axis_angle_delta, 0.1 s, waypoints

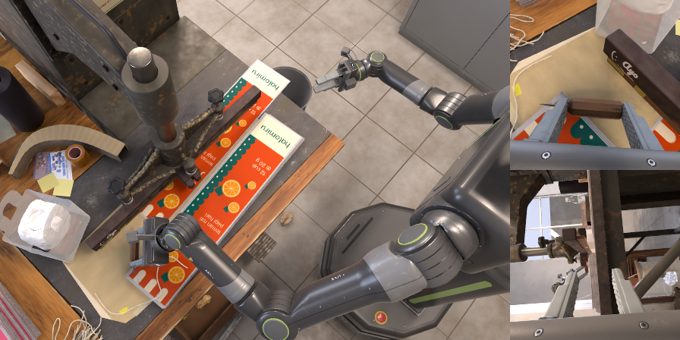R 590 -132 751, 40 91 0, 0 0 -100, 40. L 595 615 841, 45 47 -76, 72 -69 0, 63. Camera 250 590 1970, 22 -28 -93, -74 -68 3

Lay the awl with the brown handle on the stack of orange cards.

right position: 0.1 0.0 0.0; rotation: -0.95 -0.15 -0.28 0.3
left position: -1.5 -5.4 -0.9; rotation: -0.43 0.19 -0.88 0.8; gripper: 5.3
